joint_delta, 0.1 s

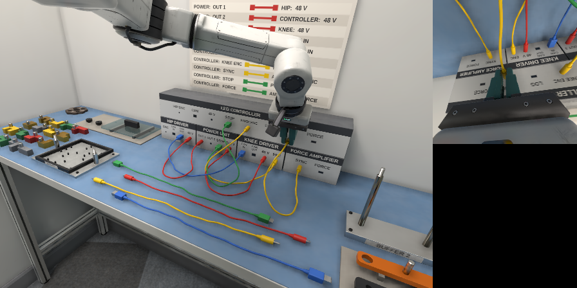R joints -37 82 102 101 -50 -69 -74, 869 -104 132, 51 0 -86, 0 100 0, 11. Torso joints 530. Base. Camera 218 -197 407, 81 39 -44, 46 -89 4

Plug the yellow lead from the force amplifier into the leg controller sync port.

R500500500497500501501489
